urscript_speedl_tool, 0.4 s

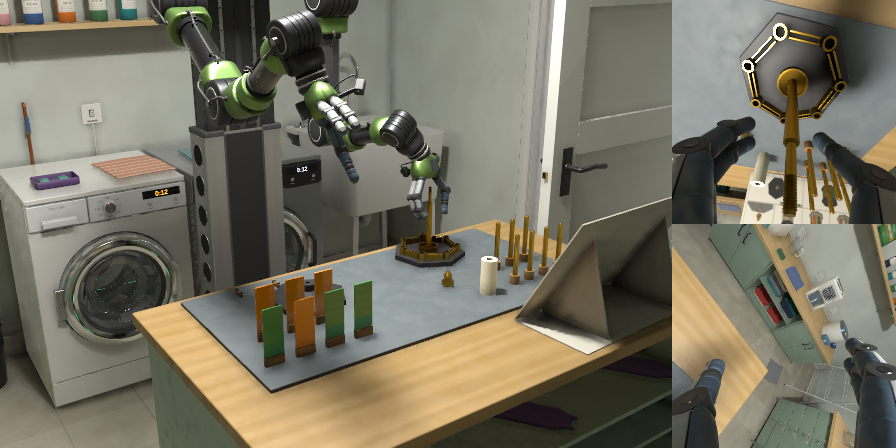R 19 279 1197, 40 59 -70, -7 -74 -67, 126, tips 0 -75 146, 12 74 147, -12 74 147. L 243 581 1794, 16 95 -28, 80 4 60, 62, tips 0 40 145, 12 -39 147, -12 -39 146. Base. Camera 1573, -1 32 95, 100 2 0

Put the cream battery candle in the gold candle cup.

speedl(in_tool([0.000, 0.000, 0.001, 0.00, 0.00, 0.00]), a=5) # right
rq_move(0) # right
set_thumb([0.000, 0.000, 0.000]) # right
set_index([0.000, 0.000, 0.000]) # right
set_middle([0.000, 0.000, 0.000]) # right
speedl(in_tool([-0.255, -0.026, 0.067, 0.29, -0.42, 0.58]), a=5) # left
rq_move(129) # left
set_thumb([0.000, 0.000, 0.000]) # left
set_index([0.000, 0.000, 0.000]) # left
set_middle([0.000, 0.000, 0.000]) # left
set_base([0.000, 0.000, 0.000])
